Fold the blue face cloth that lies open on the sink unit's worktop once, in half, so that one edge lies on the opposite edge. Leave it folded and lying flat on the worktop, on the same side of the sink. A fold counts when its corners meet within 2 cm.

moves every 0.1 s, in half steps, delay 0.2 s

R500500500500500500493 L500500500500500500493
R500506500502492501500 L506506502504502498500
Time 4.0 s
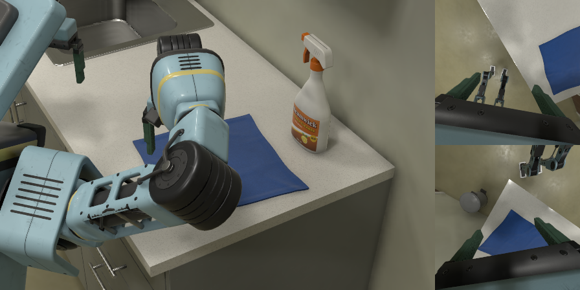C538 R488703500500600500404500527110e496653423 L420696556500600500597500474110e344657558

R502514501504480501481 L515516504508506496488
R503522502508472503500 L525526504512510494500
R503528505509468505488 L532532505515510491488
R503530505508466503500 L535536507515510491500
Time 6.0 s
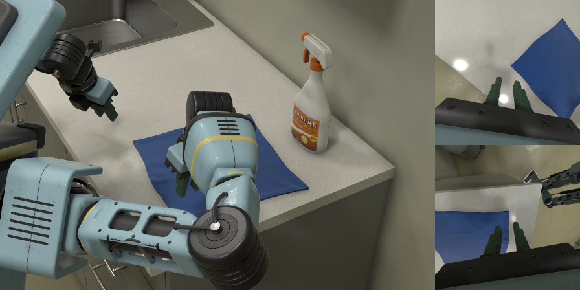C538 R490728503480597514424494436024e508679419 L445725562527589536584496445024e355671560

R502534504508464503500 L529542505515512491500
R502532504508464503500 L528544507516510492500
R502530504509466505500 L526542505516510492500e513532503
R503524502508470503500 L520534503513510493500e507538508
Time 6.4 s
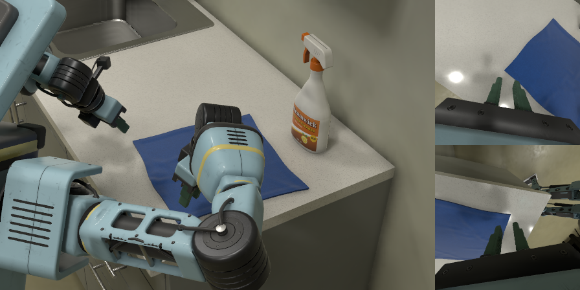C538 R491735503474595514443496418024e509681419 L452734563536583543579498438024e358676560

R502516501506474502500 L510522503511508493500e501530508
L504510501
hold
R500500500500500500500
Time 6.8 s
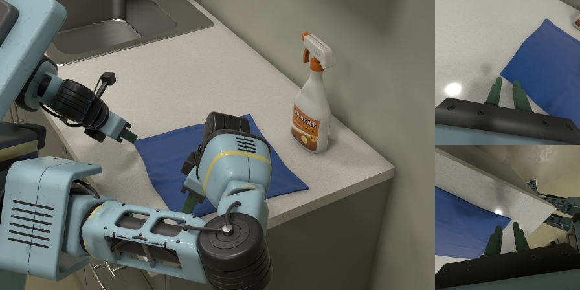C538 R491739504468594513462500407024e511684420 L455741563543577548574500433024e360683561

hold
R495510503 L503506510
R476540511500502500500 L514526537500502500500
R464562517 L520544552502504501500
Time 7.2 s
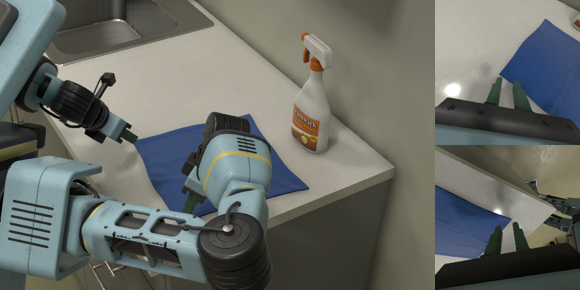C538 R491739504468594513462500407024e511684420 L456741563543577548574500433024e360683562

R476554511500502500500 L516544535
R490536503 L507532513
R498516499 L502514501
hold
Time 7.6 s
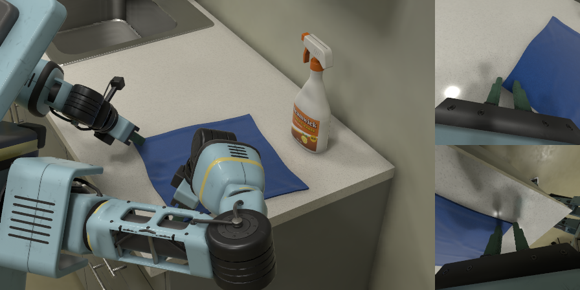C538 R485750507468594513461500408024e513685424 L459749571543577547573500432024e361689562

hold
L500506500
R500508500499500502490 L500506500500500500490
R500506503499500502490 L504506498499500502490
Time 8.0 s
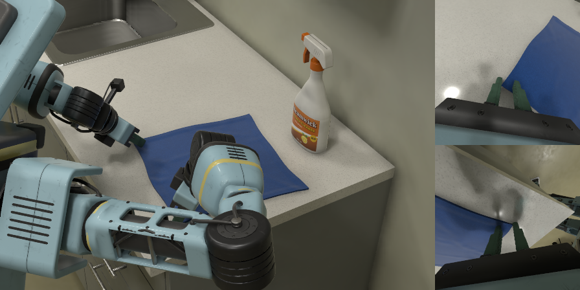C538 R485751506469594514461501408024e513685424 L459750571544576548573500432024e361690562

R502506507497500500492 L507506495499500502490
R502506507 L507506495499500502494
R502506507497500500495 L508506493499500502493
R503506505 Le503512500
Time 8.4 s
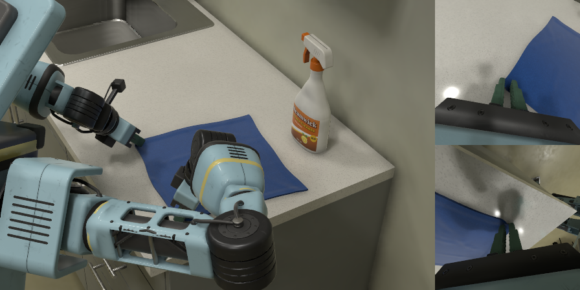C538 R486751508469594514461501408008e513686425 L460750571544576547573500432007e362690562

R502506504 L502506497
hold
R503498502 L503498500e499510502
R504470501 L504472501e499504502
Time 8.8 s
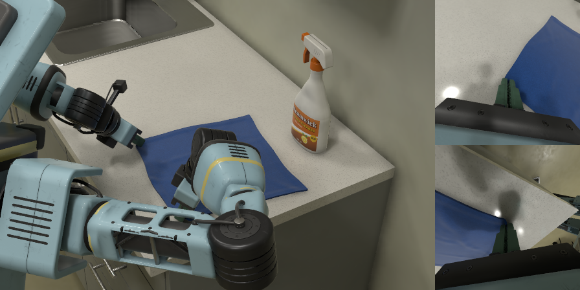C538 R486751509469594513461500408003e514687426 L461750570544576547573500432004e363691561

R507452501 L506452502
R503466500 L503466500
R500488500
L500500500
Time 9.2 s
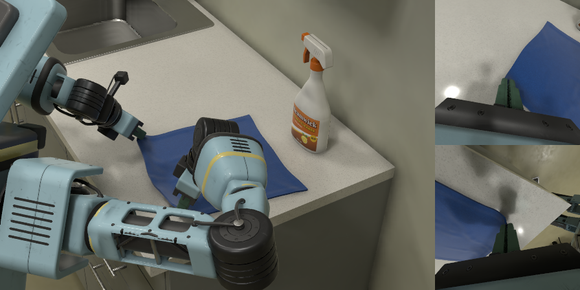C538 R487744509469594513461500408003e514687426 L461743570544577547573500432004e363691561

hold
hold
hold
hold
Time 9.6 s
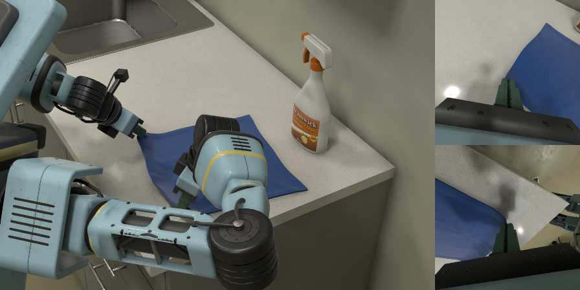C538 R487744509469594513461500408003e514687426 L461743570543577547573500432004e363690561

R476500501491498505500 L473500502500498500500
R452500503481496508500 L443500501500496500500
R432500505475496509500 L423500500500496500500
R423500503475496509500 L416500500500496500500
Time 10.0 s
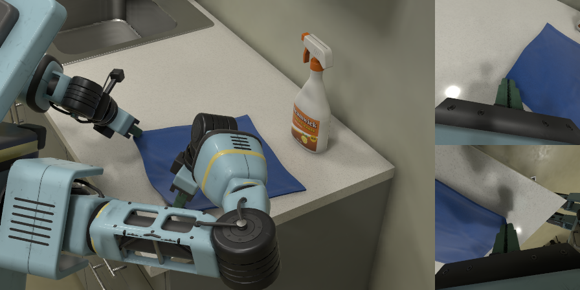C538 R483744509466594508462494408003e515688428 L457743570543577548574500433004e361690562

R422502502475496509500 L413502497500496500500
R422500499475496509500 L413502495500496500500
R423500498475496509500 L413502495500496500500
R424500496475496509500e504554582 L417500493500496500500
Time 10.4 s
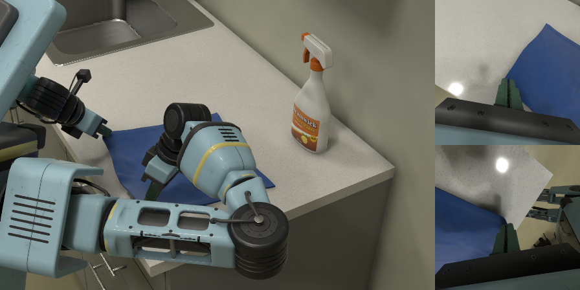C538 R467744510461591490466475410003e521700444 L439743570542576549576500435004e346687569

R432500492476496511500 L428500491499496502500
R445500492477498510500 L442500490499496502500
R471502495485498506500 L469502494
L491502498
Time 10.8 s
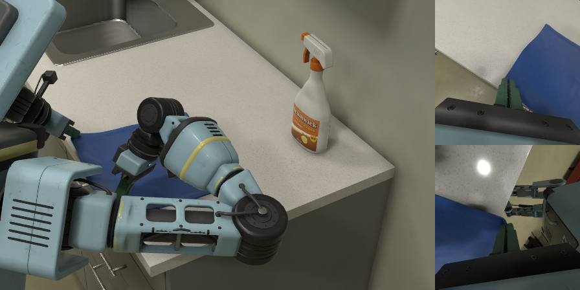C538 R451743508455585472470457415003e522712462 L422743568541576550577500437004e332685573

hold
hold
hold
L500500500
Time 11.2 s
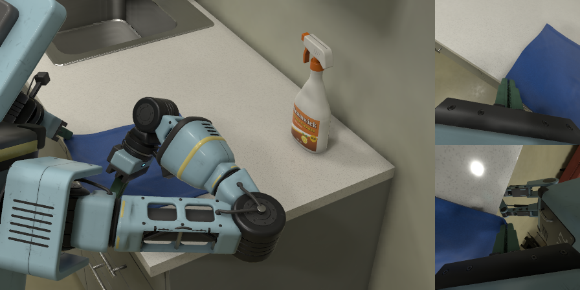C538 R449744508454583468472452417003e521715467 L419743567540577550578500437004e329685573

R502494501501500498500 L503494500
R517466508506500492500 L517466508498498493500
R534438514514500486500 L535440517494498485500
R554432522519498479500 L553436524492498481500
R570442527521498476500 L566446529491498480500
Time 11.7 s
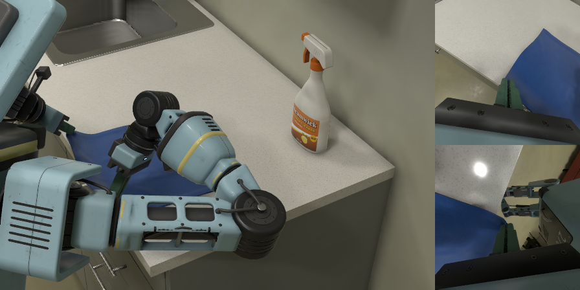C538 R452739509457586472470457415003e521714467 L422738569543576549578496438004e329684573

R581460533523498475500 L578462536492496478500
R587476535524498473500 L584476539492496478500
R590492538522498472500 L586494540490498477500
R589504539524500473500 L586508540491498475500
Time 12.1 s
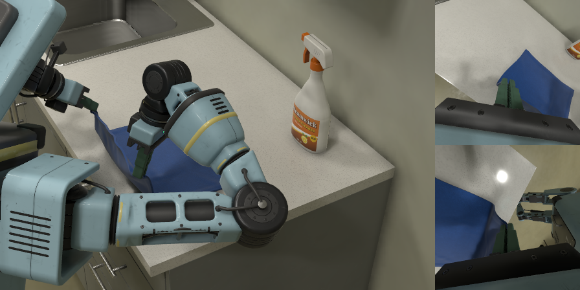C538 R467727516474596486465478409003e522708467 L437727576553572546578480441004e333684572

R589518539523500475500 L587520541493498477500
R591528539524498473500 L587528538493496477500
R588534537524498473500 L584534536493496477500
R581536536524498473500 L577538535493498477500
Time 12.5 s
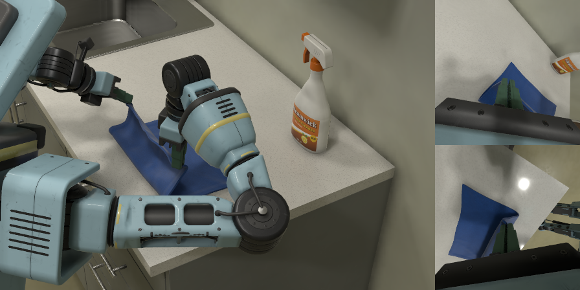C538 R487729524493600503464500407003e522706461 L457729584564565542574463444004e343692571

R566538529524498473500 L563540530492498478500
R551542522523498475500 L549542521492498478500
R534540514520498478500 L533540513493498479500
R518536509518498481500 L518536506494498482500
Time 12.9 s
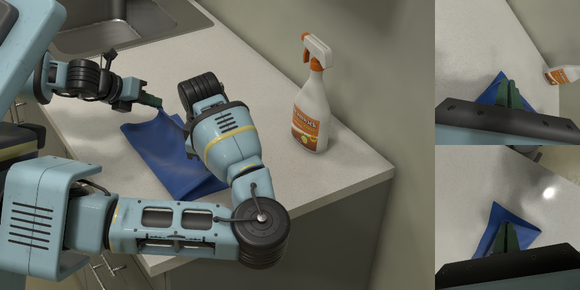C538 R503737531512597520468523408003e522704452 L472737591573556539568448449004e354703567

R506522505511498489500 L506522502
L502508501
R500502500
hold
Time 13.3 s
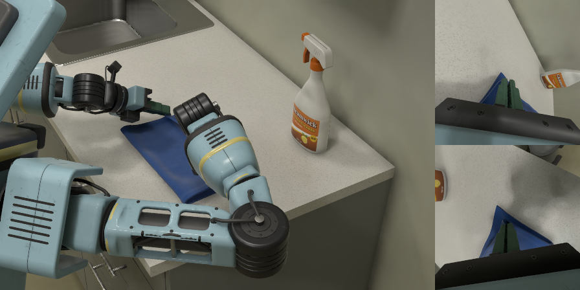C538 R507743533523593530472536411003e521701445 L476743593577550538563439452004e356711565

hold
hold
R500500500501500498500
hold
hold
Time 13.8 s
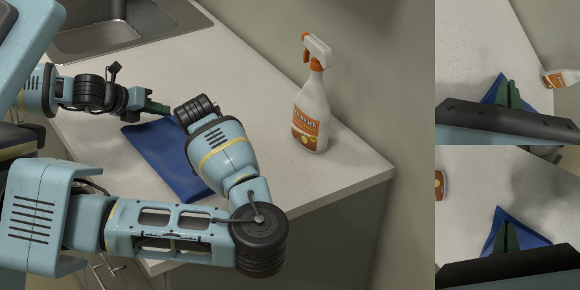C538 R507743533523593530472536411003e521701445 L476743593577550538563439452004e356712565

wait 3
R494476495
R488456493
R492458494
R502474501
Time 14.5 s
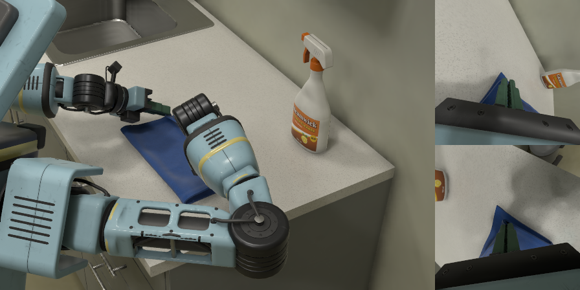C538 R507741533523592531472536411003e521700445 L476743593577550538563439452004e356712565

R512502507
R517528508
R515538507
R511536506
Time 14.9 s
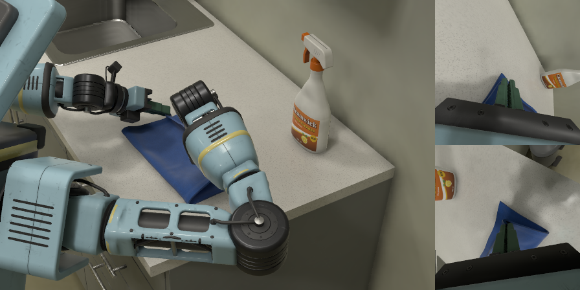C538 R507736533523592530472536411003e521701446 L476743593577550538563439452004e356712565

R505524504
hold
R500500500
hold
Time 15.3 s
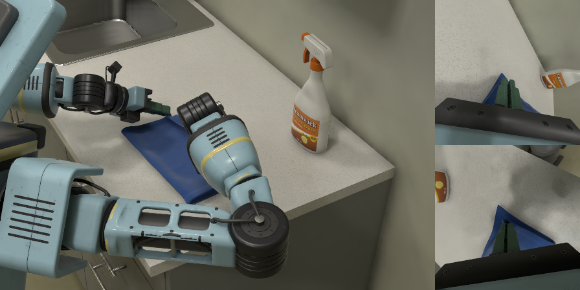C538 R509743534523592530472536411003e521701445 L476743593577550538563439452004e356712565

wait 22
R500500500500500500537 L500500500500500500536
hold
hold
hold
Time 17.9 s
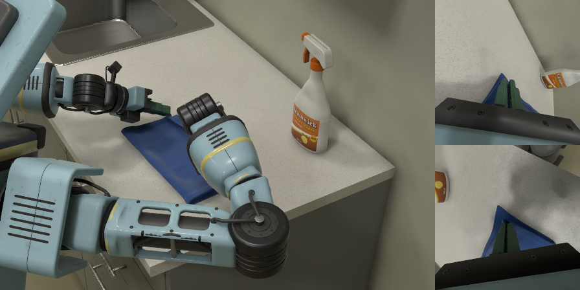C538 R509743534523592530472536411009e521701445 L476743593577550538563439452011e356712565

hold
hold
R500500500500500500505 L500500500500500500505
R500498500 L500498500
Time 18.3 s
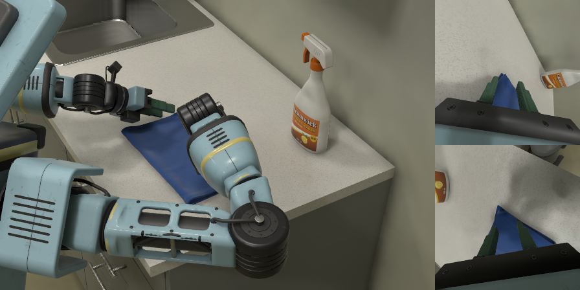C538 R509743534523592531472536411040e521701445 L476743593577550538563439452040e356712565

R500484500500500500510 L500484500498500499510
R500464500 L500464500
R495442493500502500515 L492442497500500500515
R485424483 L481422488
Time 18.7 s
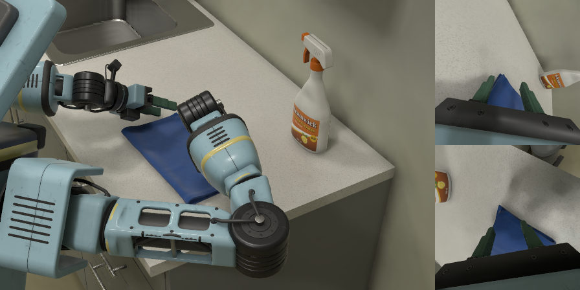C538 R509741534523592531473536411055e521701445 L476741593578550538563439452055e356711565

R474416472500500500516 L469414481501500498516
R466418463 L459418475
R464432461499500502506 L457430471500500500506
R467450464 L460450473
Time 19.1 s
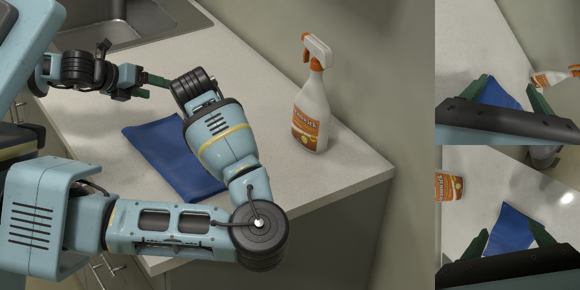C538 R505724530523592531472537411085e521700447 L471724590578550538563439452085e352702568

R475472473 L472470480
R489490489 L488490493
L498498499
hold
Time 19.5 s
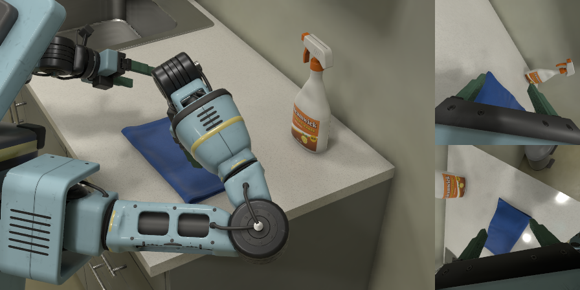C538 R499714523523592531472536411090e522699448 L463714585578550538563439452090e344696571

L501500498
hold
R502504501498500499482
R511516509495498503500
R521532519488498509460e502504507
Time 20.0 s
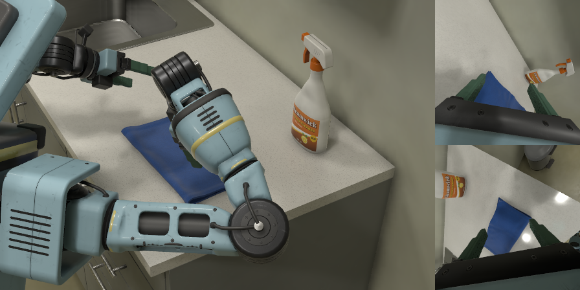C538 R499714523523593530472536411090e522700448 L463714585578550538563439452090e344696571

R532546528483500512460e505508517
R540558534483498512460e503516522
R541564535483498512500
R539564531483500512460
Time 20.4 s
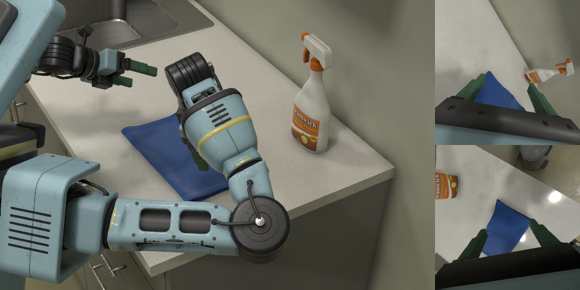C538 R503721527517596523470527408090e522701451 L463714585578550538563439452090e344695571

R538566530484500513460
R534566524484498513460
R526556515483498512460
R517544508485498509472
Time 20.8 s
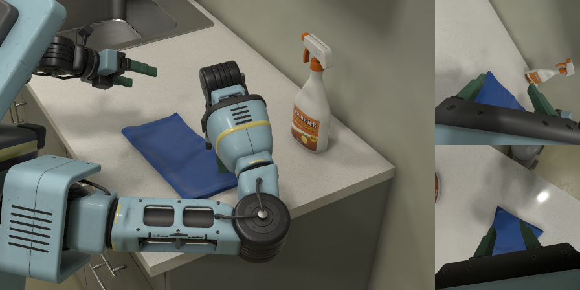C538 R512735534507599510469512406043e522706457 L463715585578550538563439452090e344696571

R514538501493500505500
R517534498
R515530497500500500500
R510524497
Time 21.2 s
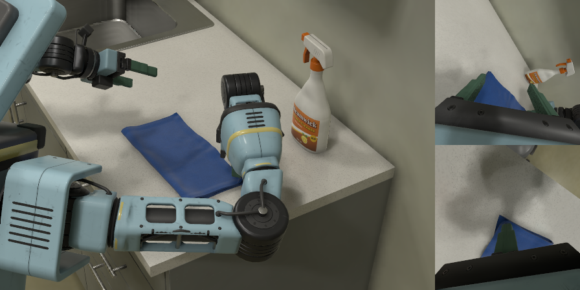C538 R517746536500600500470500405000e522710462 L463715585578550538563439452090e344696571

R506514499
hold
hold
hold
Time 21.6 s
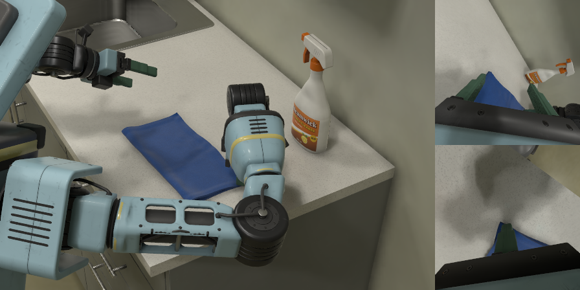C538 R519751535499600500470500405000e522711460 L463715585578550538563439452090e344696571

R500480500
R500454497498500499530
R490430490
R478414480500500500540
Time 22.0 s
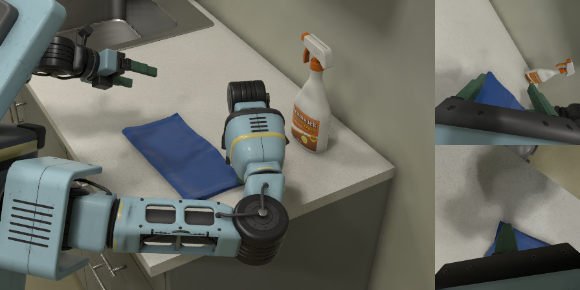C538 R519748535500600500470500405000e522711461 L463715585578550538563439452090e344696571

R468414470500500500538
R464422464500500500540e503470487
R469438468500500500529e502464484
R476454479e501466488
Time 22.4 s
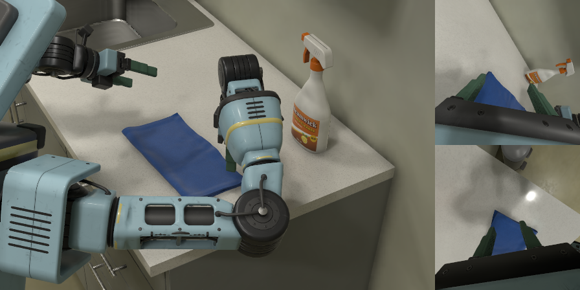C538 R514730530500600500470500405058e522707461 L463715585578550538563439452090e344696571

R480462484e502466491
R486470486e499470492 Le499498502
R493486492e499484494
R500494497500500500500
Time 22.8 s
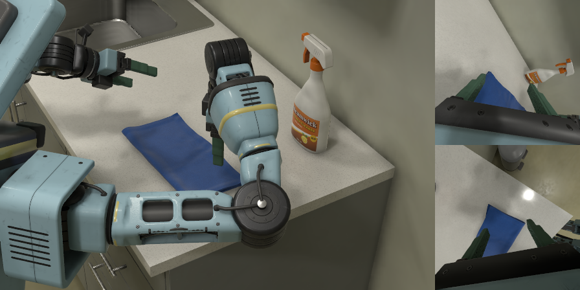C538 R508720526500600500470500405080e522700458 L463715585578550538563439452090e344695571

hold
hold
hold
hold
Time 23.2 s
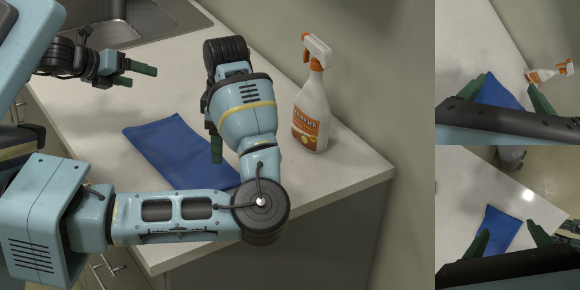C538 R508719525500600500470500405080e522698458 L463715585578550538563439452090e344695571

hold
hold
hold
hold
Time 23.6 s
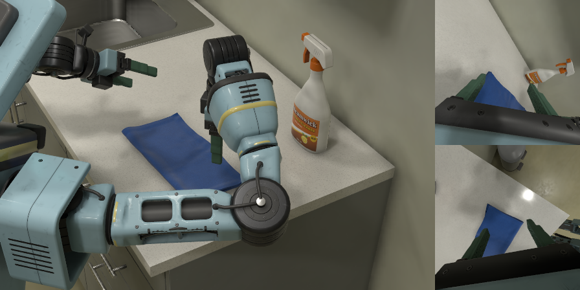C538 R508719525500600500470500405080e522698458 L463715585578550538563439452090e344695571

hold
hold
hold
hold
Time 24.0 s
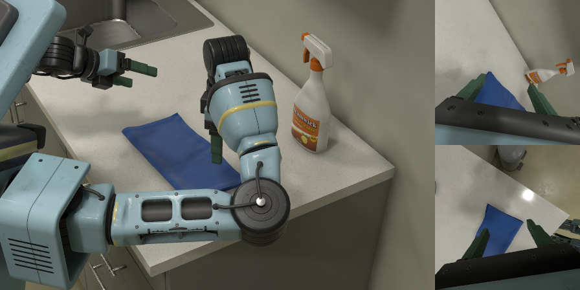C538 R508719525500600500470500405080e522698458 L463715585578550538563439452090e344695571

done
